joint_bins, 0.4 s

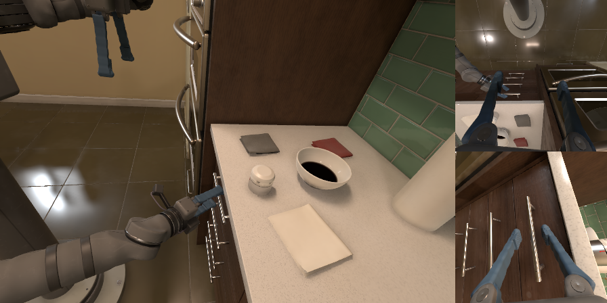R joints 41 8 -59 61 -82 23 -153, 655 154 40, 45 85 -27, 32 13 94, 47. L joints 104 58 -72 131 -115 136 -141, 343 236 366, 0 0 -100, -21 98 0, 124. Camera 714 -274 556, -8 79 -61, 97 20 13

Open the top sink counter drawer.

128 124 130 122 131 129 123 21 128 128 128 128 128 128 128 255
